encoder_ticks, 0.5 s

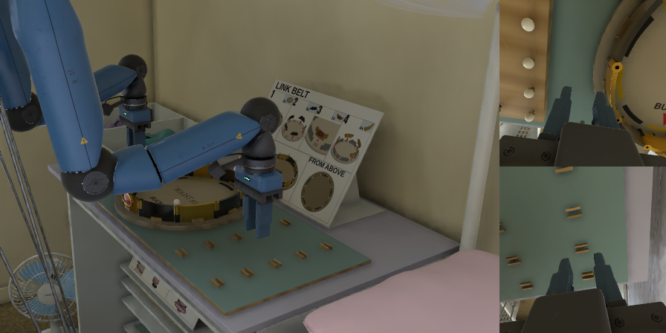R joints 11 2 107 0 -109 -11, 437 -286 112, 0 0 -100, 0 -100 0, 30. L joints 13 4 102 0 -106 -13, 449 298 97, 0 -1 -100, 0 -100 1, 30. Torso joints 723. Base. Camera -214 -1191 648, 54 77 -34, 82 -57 2
2175,2074,3263,2049,806,1923,30,2194,2094,3208,2052,842,1903,30,723,0,0,2048

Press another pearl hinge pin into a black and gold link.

2175,2074,3263,2049,806,1923,30,2350,2188,3086,2047,871,1746,30,723,0,0,2048
